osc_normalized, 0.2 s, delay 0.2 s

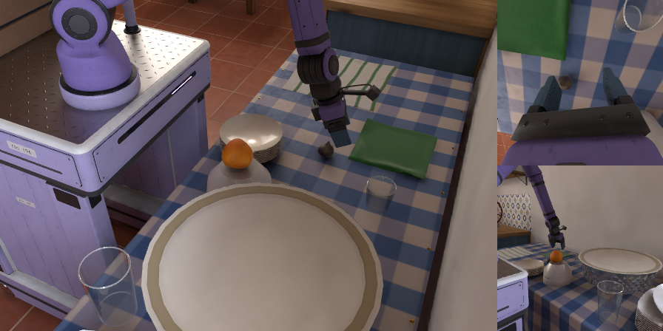R 803 104 126, 37 13 -92, 32 -95 -1, 70. Camera 999 -834 821, -33 68 -65, 90 43 0

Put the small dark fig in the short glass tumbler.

[-0.103, 0.091, -0.077, -0.002, 0.004, 0.006, -0.48]
